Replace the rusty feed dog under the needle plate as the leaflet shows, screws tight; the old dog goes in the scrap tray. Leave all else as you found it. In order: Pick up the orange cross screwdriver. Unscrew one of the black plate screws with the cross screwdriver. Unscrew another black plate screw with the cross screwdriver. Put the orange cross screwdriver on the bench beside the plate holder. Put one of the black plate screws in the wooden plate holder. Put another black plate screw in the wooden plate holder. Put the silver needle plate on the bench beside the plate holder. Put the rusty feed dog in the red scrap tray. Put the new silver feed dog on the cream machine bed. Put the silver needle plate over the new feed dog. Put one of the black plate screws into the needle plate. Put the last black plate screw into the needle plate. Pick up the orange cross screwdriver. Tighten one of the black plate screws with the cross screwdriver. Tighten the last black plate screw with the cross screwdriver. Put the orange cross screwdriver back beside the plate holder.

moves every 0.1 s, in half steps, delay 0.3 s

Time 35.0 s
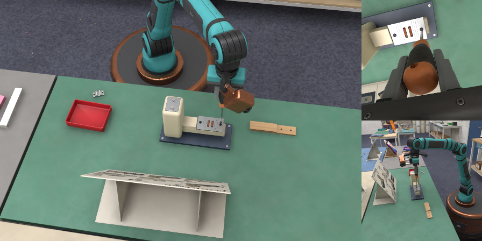C556 R530764447501600500597499476033

R499498502500630500500
R499502502500594500500
R499510504
R499512502
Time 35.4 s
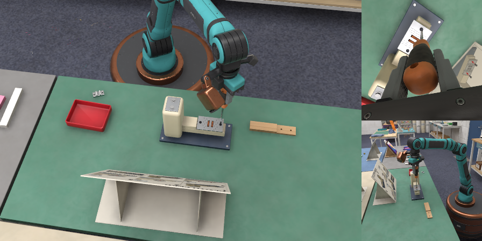C556 R531765447500600500552500414033

R499512502500498500500
R499506504500458500500
R499502504500416500500
R497500503500382500500
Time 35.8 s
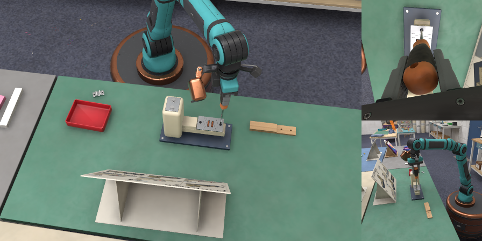C556 R531766447500600500513500401033

R497500503500368500500
R497500503500364500500
R497500503500362500500
R497500503500362500500
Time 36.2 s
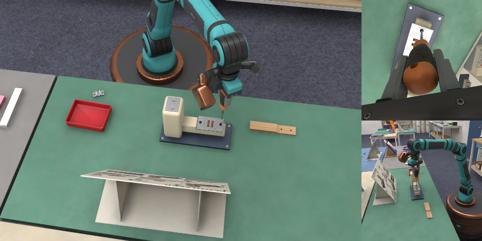C556 R531767447500600500556500417033

R497500503500362500500
R492500503499362497500
R494500500501362498500
R494500500501362498500
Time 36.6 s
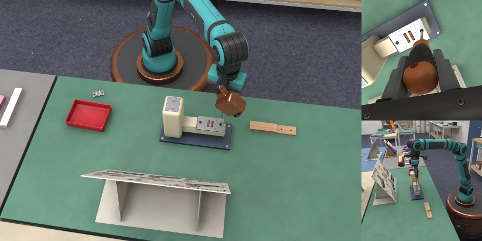C556 R531767447499600500598501481033

R496500499500362500500
R496500500498362499500
R497500501498364499500
R498500499500364500500
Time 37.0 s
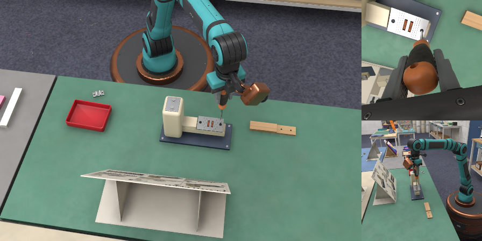C556 R530767447500600501588500547033

R499500497500364500500
R499500497500362500500
R497500497501362498500
R500500500500362500500
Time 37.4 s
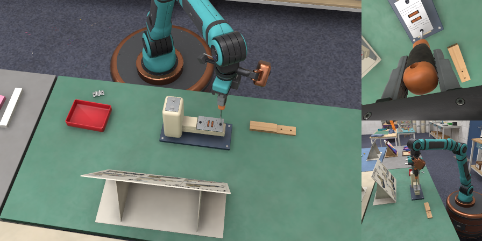C556 R530767447500600500529500596033

R501500498500362500500
R499500502498362499500
R499500502498362499500
R502500501500362500500
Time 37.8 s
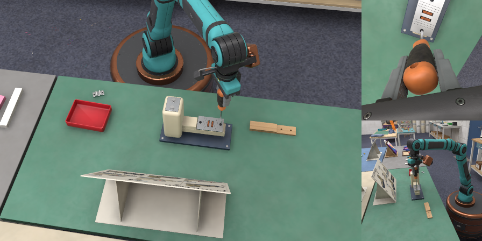C556 R530767447500600501453499588033

R502500501500370500500
R500494500500406500500
R499488504
R499482504498482499500
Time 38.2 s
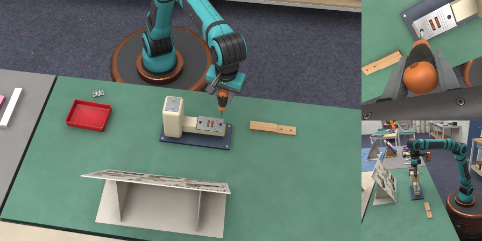C556 R530767446499600500402500519033

R498478506
hold
R497490503
hold
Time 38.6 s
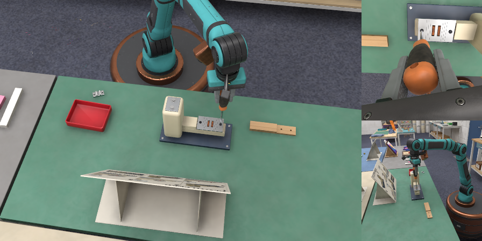C556 R530766446500600500401500488033

hold
hold
R499496502500544500500
R499496502500588500500
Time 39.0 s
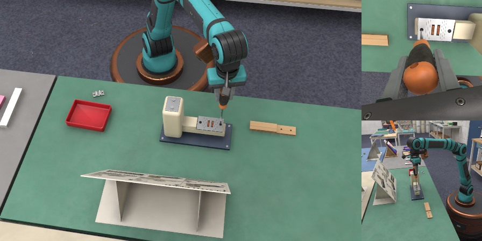C556 R530764447500600500401500488033

R497496501500624500500
R495496502501634498500
R495496502501636498500
R496496505499636497500
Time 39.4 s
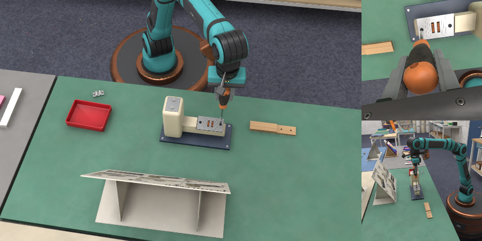C556 R530764446499600500403499525033

R498496506498636499500
R498496506498636499500
R499496504500638500500
R499498504500638500500
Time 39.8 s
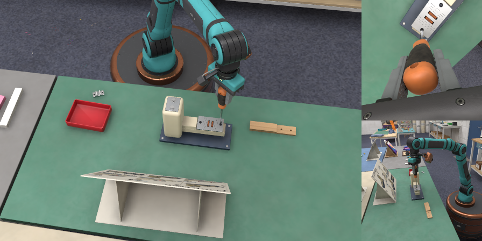C556 R530764446500600500441499580033

R499498504500638500500
R498496506498636499500
R498496506498636499500
R499496504498636499500
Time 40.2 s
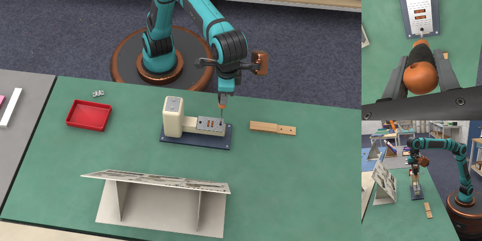C556 R530764447499600501525499597033

R499496504498638499500
R499496504498638499500
R503496503499638502500
R503496503499638502500
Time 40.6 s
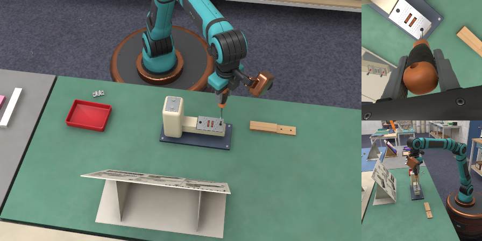C556 R530764447500600501580499560033

R504498501499638502500
R500498500500636500500
R497496503498636499500
R497496501500636500500
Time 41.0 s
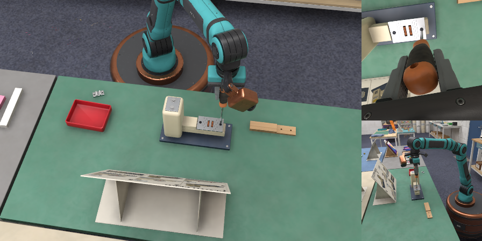C556 R531764447500600500599500485033

R501496503499636502500
R502496501499630502500
R497504501500594500500
R497508503500552500500
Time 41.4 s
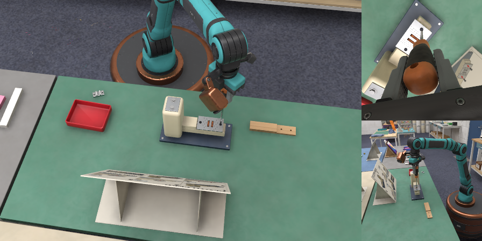C556 R530764447500600500560500420033

R497512503
R499512502500496500500
R499508502500458500500
R497504503500414500500
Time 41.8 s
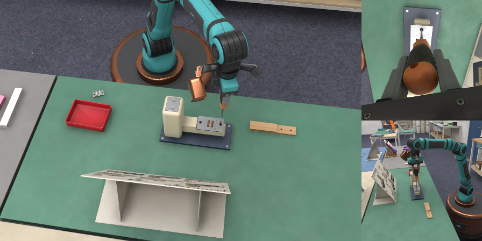C556 R531765447500600500513500401033

R497500503500382500500
R497500503500366500500
R497500503500364500500
R497500503500362500500
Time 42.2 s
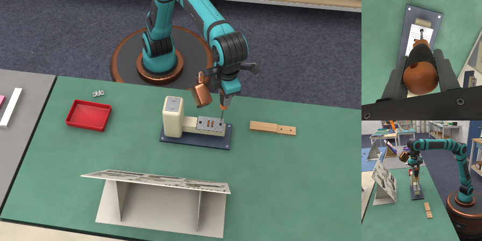C556 R531767447500600500548500412033

R497500501500362500500
R496500500500362500500
R496500500500362500500
R493500502499362497500
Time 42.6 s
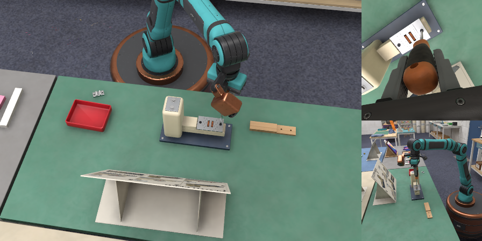C556 R531767447500600500596500471033

R495500502498360499500
R495500502498360499500
R496500499500360500500
R496500499500362500500
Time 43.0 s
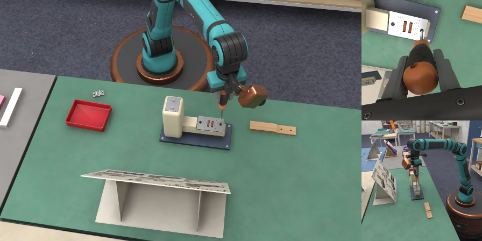C556 R530767447500600501593500538033

R498500499500362500500
R499500497500362500500
R499500497500362500500
R498500499500362500500
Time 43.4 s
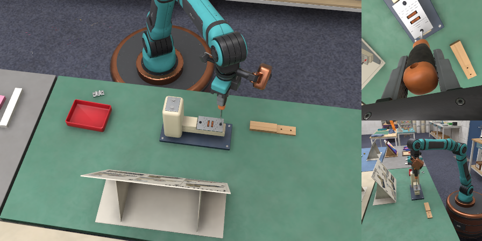C556 R530767447500600501529499596033

R499500502498362499500
R499500502498362499500
R500500500500362500500
R500500500500362500500
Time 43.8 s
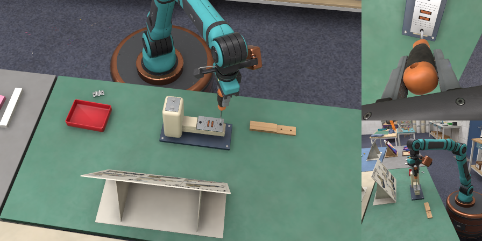C556 R530767447500600501462499592033

R500500500500362500500
R502500501500368500500
R500494500500404500500
R499488502
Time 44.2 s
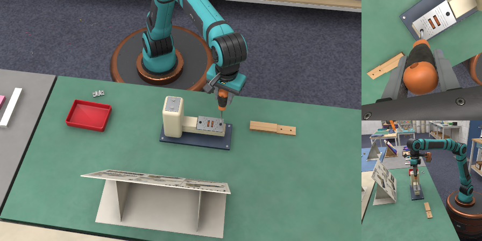C556 R530767446500600500404500529033

R499482504
R499478504
hold
hold
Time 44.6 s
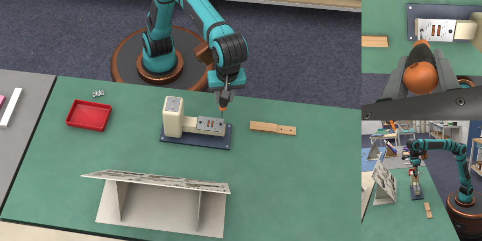C556 R530766446499600501401500488033

hold
hold
R497494503500544500500
R497496503500588500500
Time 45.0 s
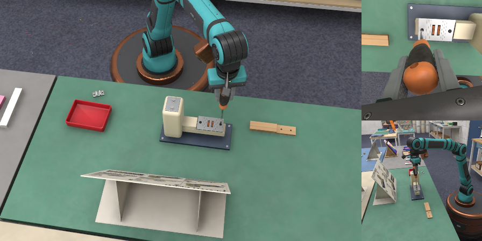C556 R530764446500600500401500488033

R497496503500622500500
R497496503500632500500
R496496505498636499500
R496496505498638499500
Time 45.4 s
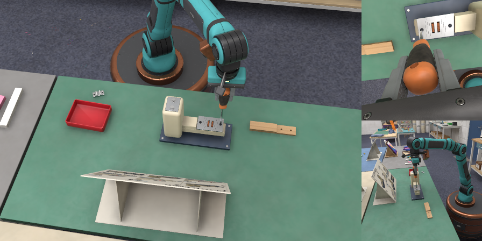C556 R530764446499600500401499516033

R498496506498638499500
R496496505499636497500
R496498505499636497500
R498498506498636499500
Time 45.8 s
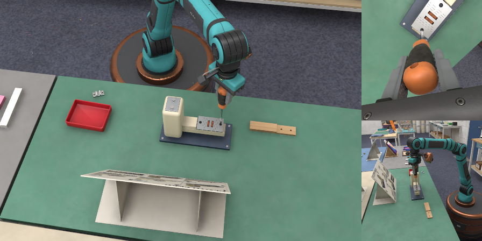C556 R530764447499600500441499581033

R499496504500638500500
R501496503500638500500
R499496504498638499500
R499496504498638499500
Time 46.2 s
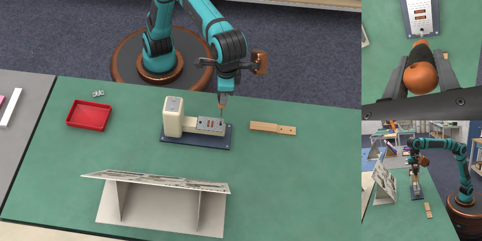C556 R530764447500600500514500599033

R498496506498636499500
R500496504498636499500
R499496502500636500500
R499496502500638500500
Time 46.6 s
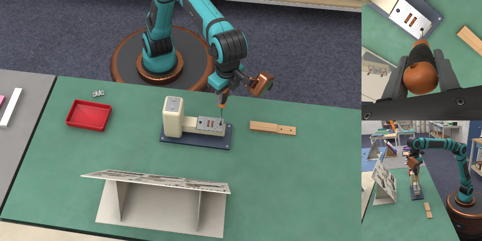C556 R530764447500600500580500559033

R499496502500638500500
R504496501499638502500
R503496503499636502500
R502496501499636502500
